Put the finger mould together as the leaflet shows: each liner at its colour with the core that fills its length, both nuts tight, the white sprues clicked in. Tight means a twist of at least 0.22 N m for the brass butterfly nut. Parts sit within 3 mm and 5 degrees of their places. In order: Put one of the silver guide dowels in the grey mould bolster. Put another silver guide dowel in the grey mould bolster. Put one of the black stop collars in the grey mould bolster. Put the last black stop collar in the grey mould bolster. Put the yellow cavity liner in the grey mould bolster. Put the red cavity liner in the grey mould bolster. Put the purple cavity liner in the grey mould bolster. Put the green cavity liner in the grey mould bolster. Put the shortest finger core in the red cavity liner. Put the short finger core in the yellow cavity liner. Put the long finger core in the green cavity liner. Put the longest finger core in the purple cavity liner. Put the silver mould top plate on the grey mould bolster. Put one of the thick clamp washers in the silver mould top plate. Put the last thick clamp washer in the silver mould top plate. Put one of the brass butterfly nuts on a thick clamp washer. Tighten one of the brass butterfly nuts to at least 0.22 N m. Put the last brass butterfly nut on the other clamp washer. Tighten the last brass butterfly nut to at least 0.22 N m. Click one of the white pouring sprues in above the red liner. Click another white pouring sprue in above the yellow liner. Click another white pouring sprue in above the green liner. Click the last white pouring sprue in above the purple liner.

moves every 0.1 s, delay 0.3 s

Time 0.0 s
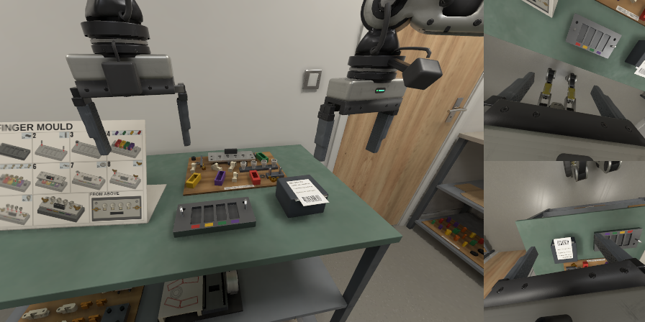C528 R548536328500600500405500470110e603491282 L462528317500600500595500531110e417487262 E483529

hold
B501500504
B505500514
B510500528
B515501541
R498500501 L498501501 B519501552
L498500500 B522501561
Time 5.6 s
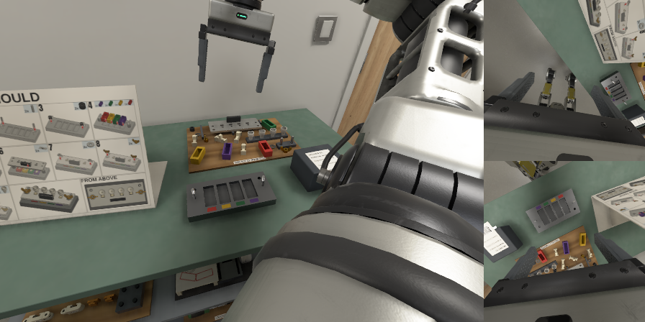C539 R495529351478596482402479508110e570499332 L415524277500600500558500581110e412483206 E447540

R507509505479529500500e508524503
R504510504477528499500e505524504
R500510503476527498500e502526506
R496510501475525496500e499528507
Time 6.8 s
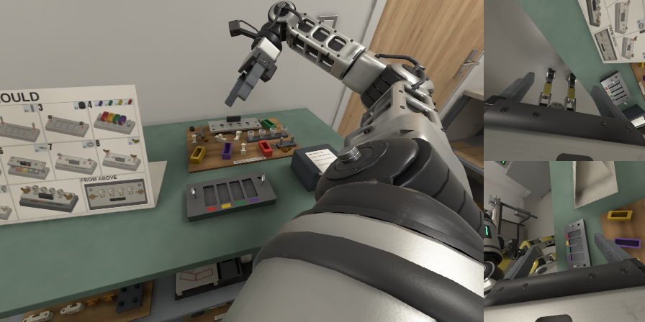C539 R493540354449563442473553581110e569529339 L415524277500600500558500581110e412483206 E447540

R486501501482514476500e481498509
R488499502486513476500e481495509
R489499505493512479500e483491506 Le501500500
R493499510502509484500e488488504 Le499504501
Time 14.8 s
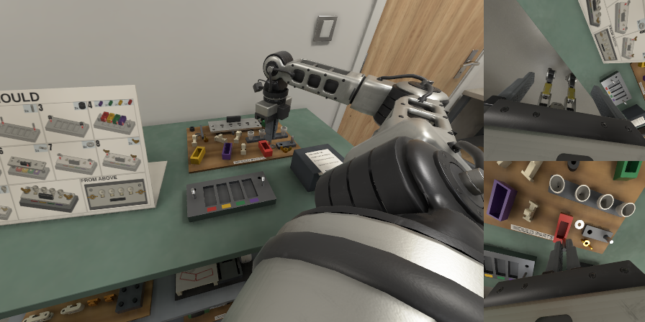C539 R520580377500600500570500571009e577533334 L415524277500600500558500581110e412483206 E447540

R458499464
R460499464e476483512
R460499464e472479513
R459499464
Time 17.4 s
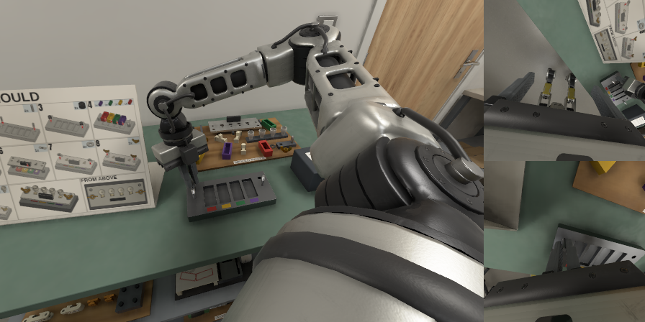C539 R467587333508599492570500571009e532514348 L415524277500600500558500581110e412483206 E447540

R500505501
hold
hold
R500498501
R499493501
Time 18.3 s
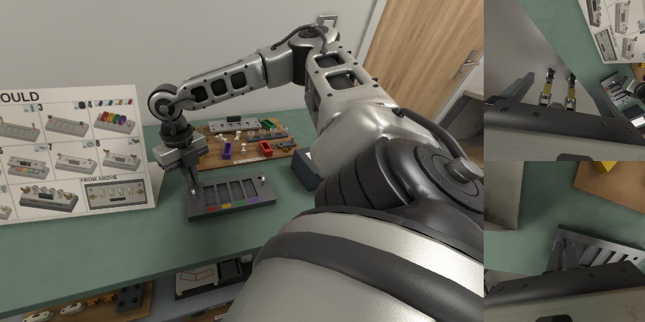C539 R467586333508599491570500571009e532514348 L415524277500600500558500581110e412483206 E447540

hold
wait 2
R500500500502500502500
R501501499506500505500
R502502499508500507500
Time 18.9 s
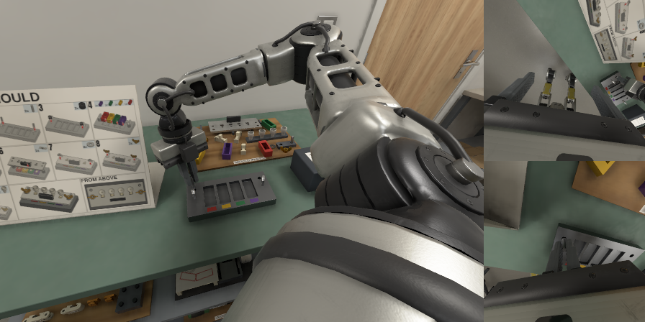C539 R467584333508599492570500571009e532514348 L415524277500600500558500581110e412483206 E447540

R501503499
R500505500
R500507500500500500500
R500507501
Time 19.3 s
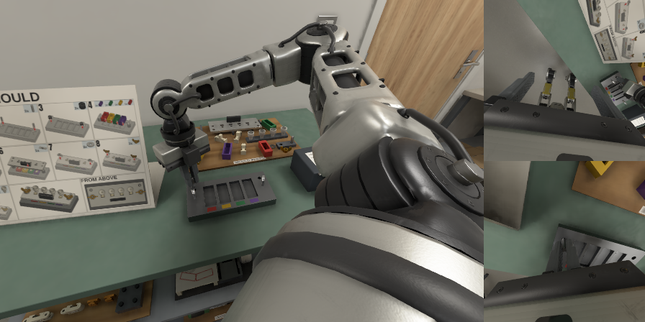C539 R467585333501600499570500571009e535514348 L415524277500600500558500581110e412483206 E447540

R500508502
hold
hold
hold
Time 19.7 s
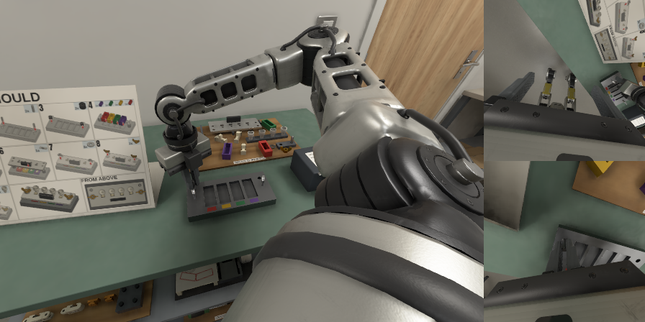C539 R467587333500600500570500571009e536515348 L415524277500600500558500581110e412483206 E447540

R500500500500500500500
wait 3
R500500500500500500515
R500500500500500500509
hold
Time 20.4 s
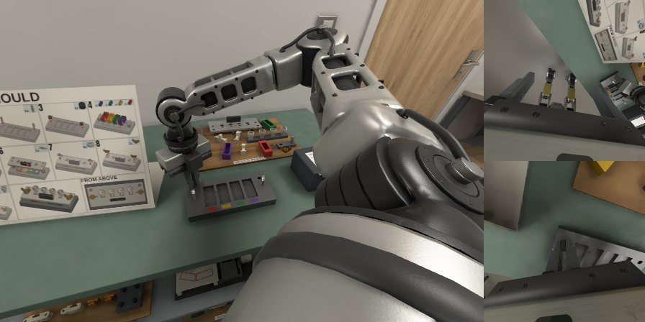C539 R467588333500600500570500571009e536515348 L415524277500600500558500581110e412483206 E447540

hold
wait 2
R500493501
R501484502501500500500
R502477503
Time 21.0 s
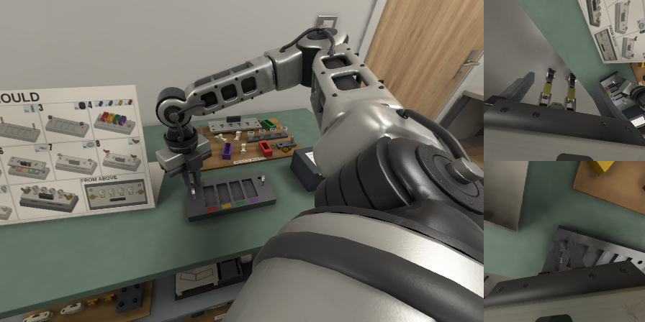C539 R467588333500600500570500571018e536515348 L415524277500600500558500581110e412483206 E447540

R504475504
R514481512
R526489520500500500503
R535495527
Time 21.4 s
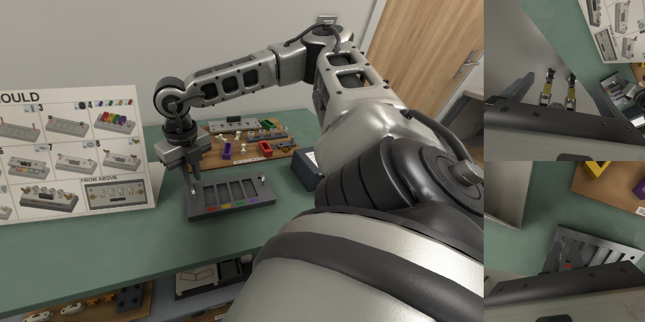C539 R468580334500600501570500571018e538513347 L415524277500600500558500581110e412483206 E447540

R539497531
R541500531
R543502530
R544500531
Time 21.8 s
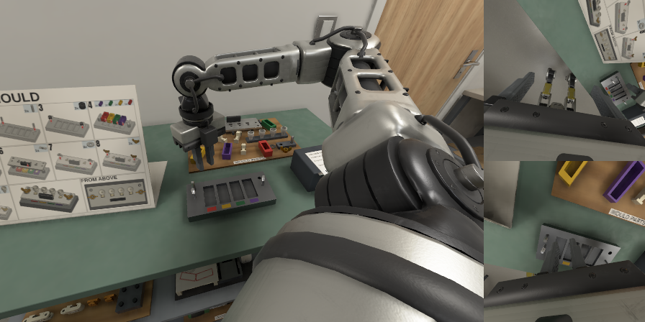C539 R480576343499600500570500571021e555519345 L415524277500600500558500581110e412483206 E447540

R544497533
R544497534
R544499534
R543500531e515515487
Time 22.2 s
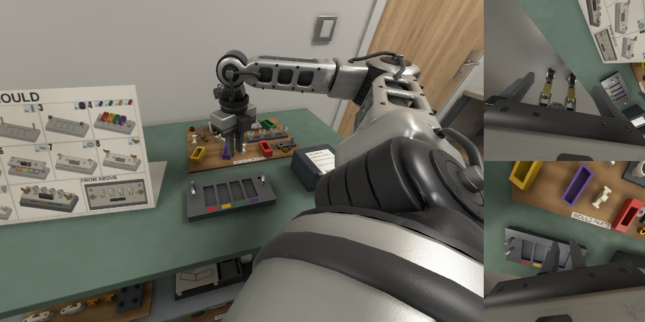C539 R499575358499600500570500571021e570528338 L415524277500600500558500581110e412483206 E447540

R541500529e511514490
R540500530e508511492
R541501532
R540504532
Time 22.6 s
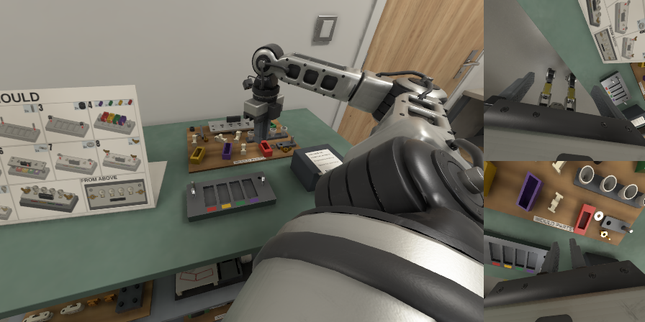C539 R518575372499600500570500571021e578534333 L415524277500600500558500581110e412483206 E447540

R538507530
R531511524
R522514517
R511513510
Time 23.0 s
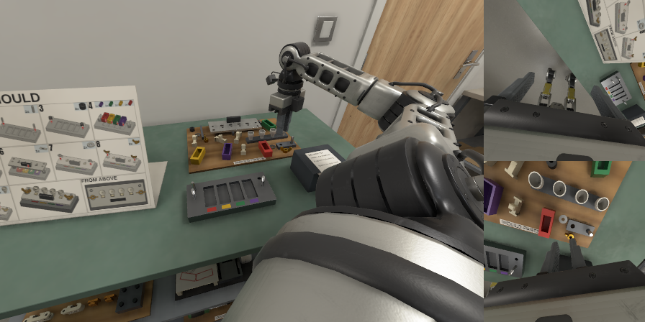C539 R533576384499600500570501571021e580536331 L415524277500600500558500581110e412483206 E447540

R504508504
hold
R500501500
hold
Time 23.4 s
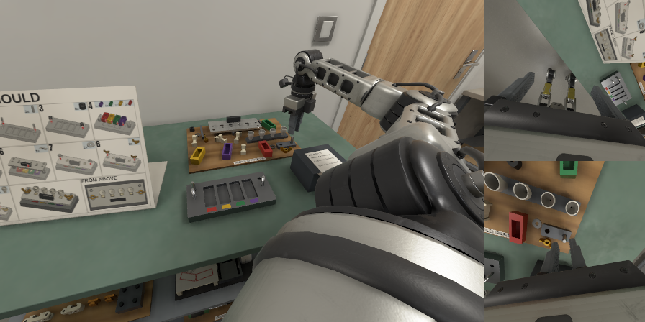C539 R544582392499600500570500571021e580536331 L415524277500600500558500581110e412483206 E447540

hold
hold
R499505499499500500500
R498510498
R500514499e500504500
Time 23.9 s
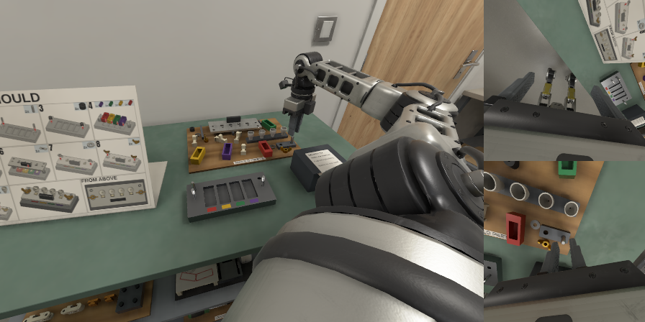C539 R544582393500600501570500571021e580536330 L415524277500600500558500581110e412483206 E447540

R501516500
R501512500
R500507500
R500503500
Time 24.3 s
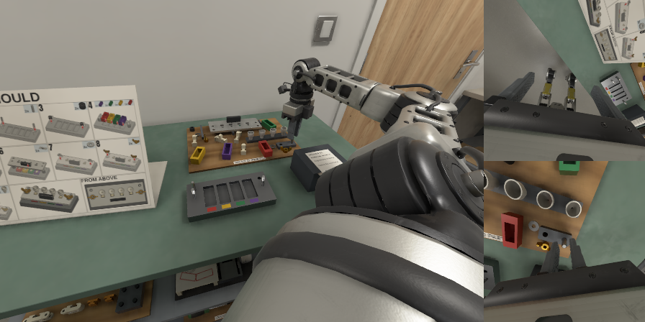C539 R544587392500600500570500571021e580536330 L415524277500600500558500581110e412483206 E447540

hold
hold
R500500500500500500479
hold
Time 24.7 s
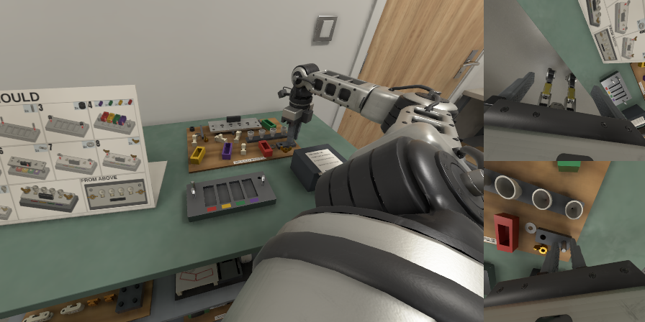C539 R544590392500600500570500571021e581537330 L415524277500600500558500581110e412483206 E447540

hold
hold
hold
hold
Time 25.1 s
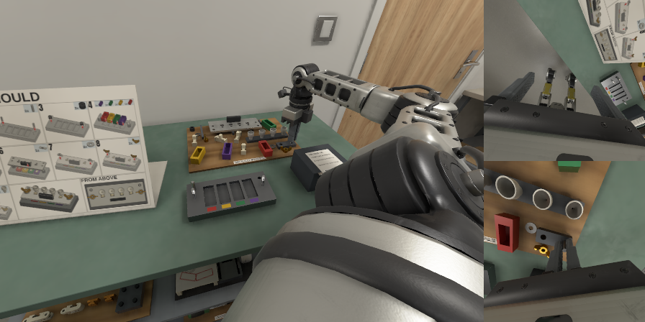C539 R544590392500600499570501571009e581537330 L415524277500600500558500581110e412483206 E447540

R500494500
R499487499
R495485494
R490486487
R484489477
R479492468e506510492
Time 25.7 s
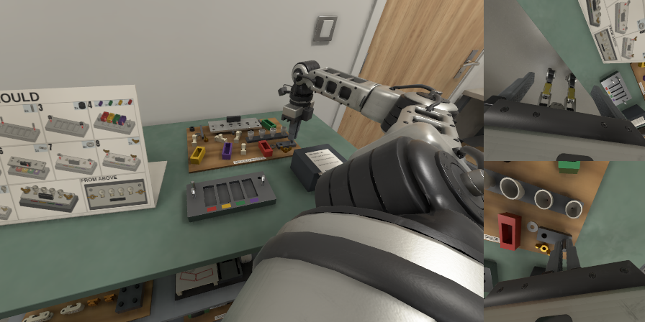C539 R544587392500600500570500571009e581537330 L415524277500600500558500581110e412483206 E447540

R474495462
R471496459
R471498457
R472500457
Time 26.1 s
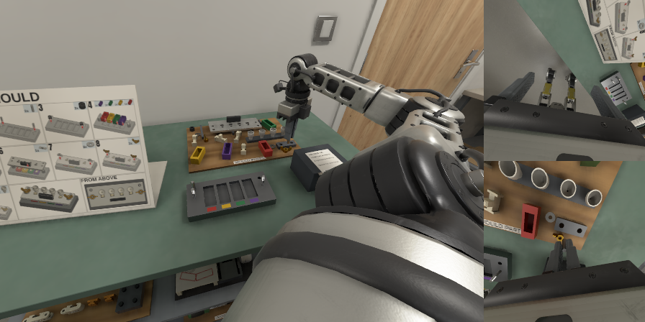C539 R537582382500600500570500571009e583539328 L415524277500600500558500581110e412483206 E447540

R473502457
R474503458
R474504462
R477505468
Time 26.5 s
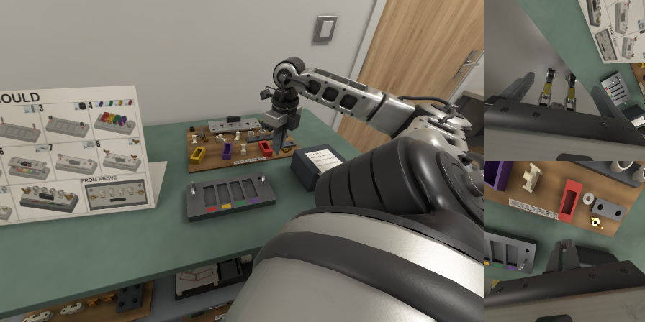C539 R524581361500600500570500571009e585540326 L415524277500600500558500581110e412483206 E447540

R484504480
R492504491
R497503497
hold
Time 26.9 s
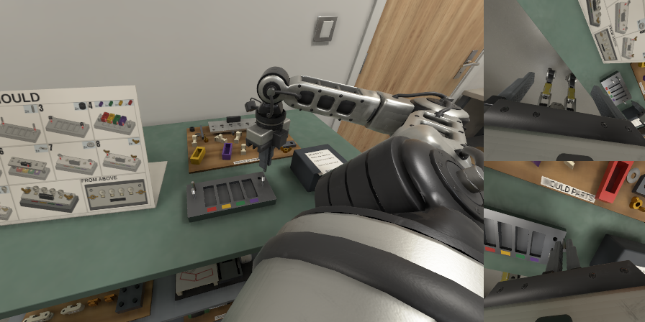C539 R514583347500600500570500571009e583538328 L415524277500600500558500581110e412483206 E447540

hold
hold
hold
R500501500
R498503500
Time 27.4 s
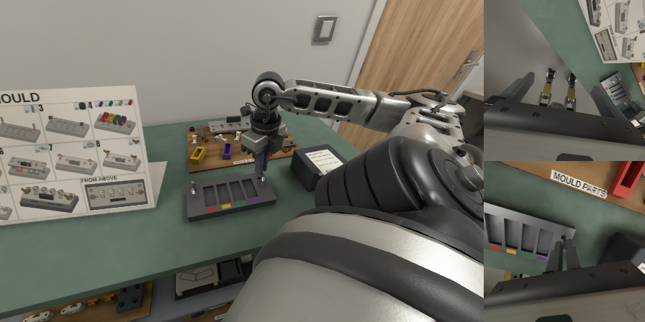C539 R512584344500600500570501571009e582537329 L415524277500600500558500581110e412483206 E447540

R498504500
R499505501
R500505500
R500505500
R500505500
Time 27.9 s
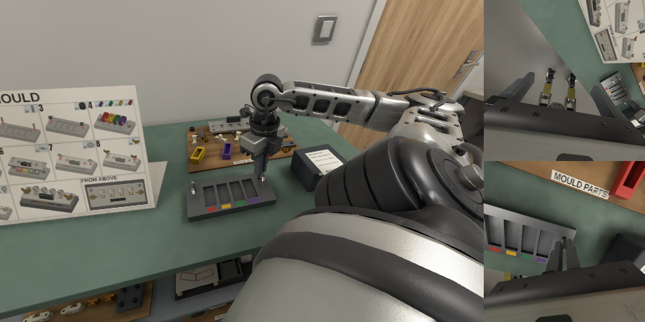C539 R512585344500600500570500571009e582537329 L415524277500600500558500581110e412483206 E447540

R501506499
R501504499
hold
hold
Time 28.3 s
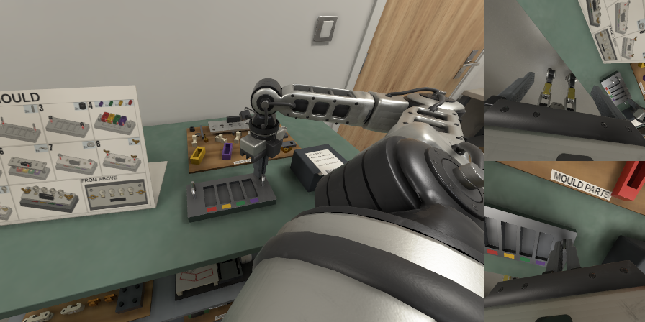C539 R512588345499600500570501571009e582536329 L415524277500600500558500581110e412483206 E447540

R501501499500500499515
R501501499500500499509
hold
hold
hold
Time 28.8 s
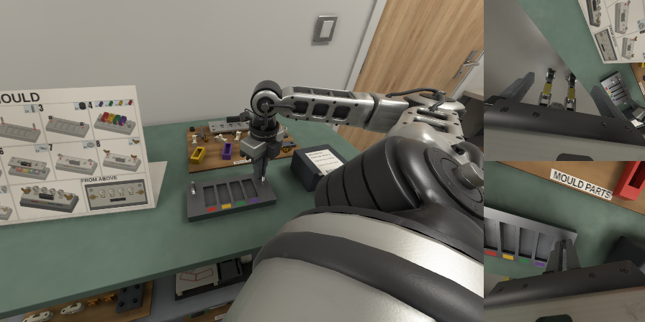C539 R512588345500600500570500571010e582536329 L415524277500600500558500581110e412483206 E447540

hold
R499493500
R499486500
R499480500e498503502
R499477502
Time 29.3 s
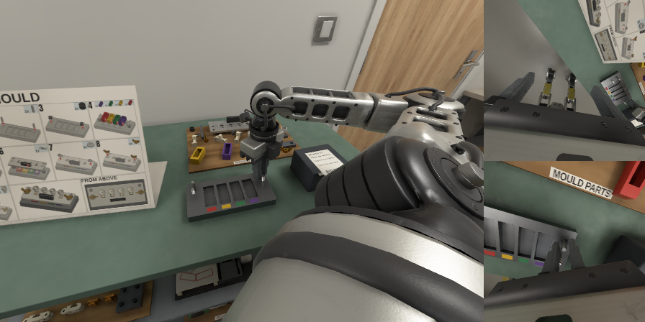C539 R512588344500600500570500571018e582536329 L415524277500600500558500581110e412483206 E447540

R500482514
R500490527500500500513
R499495539
R498496547500501500500
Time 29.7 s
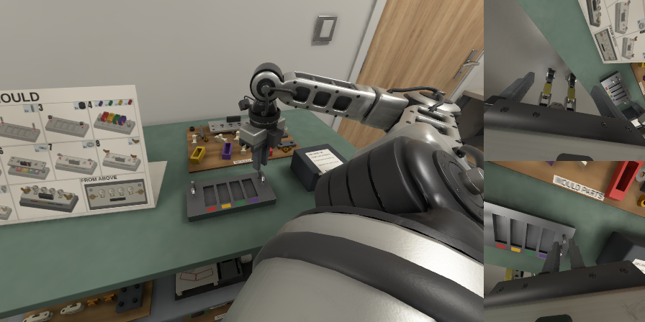C539 R511579345500600500570500571018e581536330 L415524277500600500558500581110e412483206 E447540

R498497550
R499499550
R498501550
R497503550
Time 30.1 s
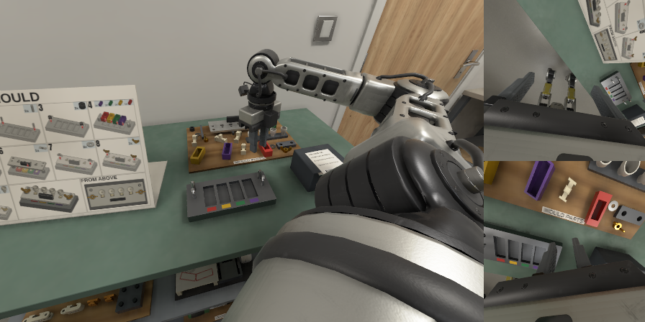C539 R511576364500600500571500570031e577532334 L415524277500600500558500581110e412483206 E447540

R497504551
R497504550e467483515
R498506547501501500500
R498509542
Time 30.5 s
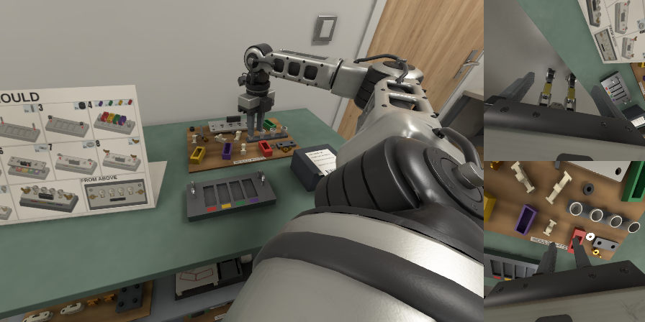C539 R509577386500600499571501570031e567526340 L415524277500600500558500581110e412483206 E447540

R500514532
R501515522
R501512512
R500509505
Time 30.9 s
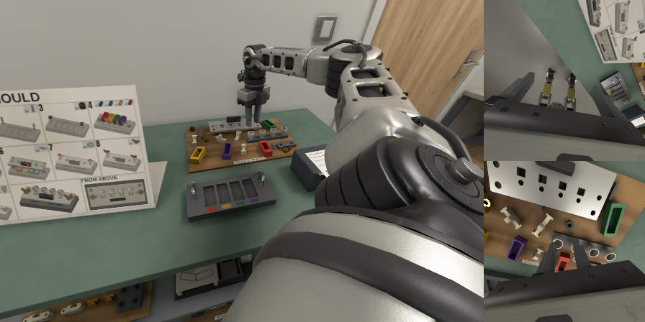C539 R508580405500600499572501570031e552521346 L415524277500600500558500581110e412483206 E447540

hold
hold
R500500500
hold
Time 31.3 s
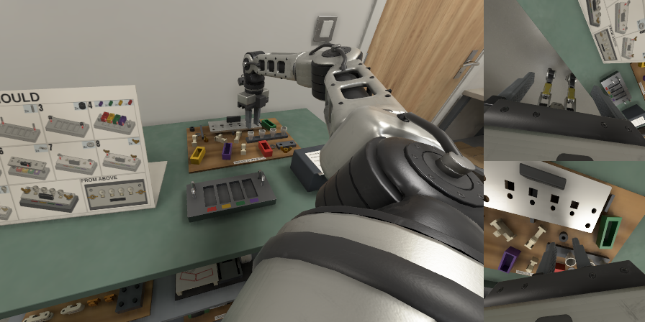C539 R508585409500600500572500570031e545522348 L415524277500600500558500581110e412483206 E447540

hold
R499505499
R498511499
R499517500
R499519500
R500514500
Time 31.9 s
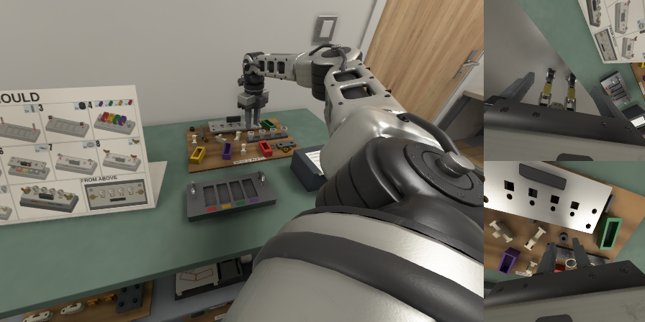C539 R508587409500600500572500570031e545523348 L415524277500600500558500581110e412483206 E447540

R500507500
R500502500500499500500
hold
hold
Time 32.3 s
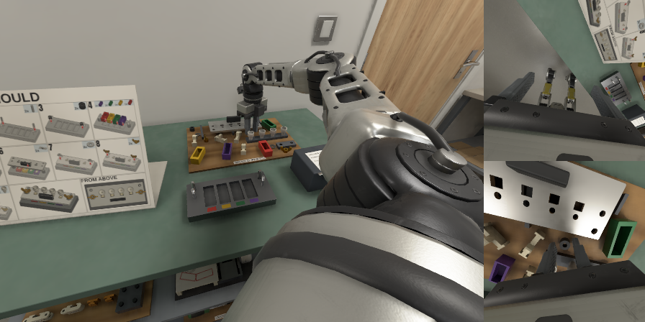C539 R508593409500600500572500570031e544525348 L415524277500600500558500581110e412483206 E447540

R500500500500500500478
hold
hold
hold
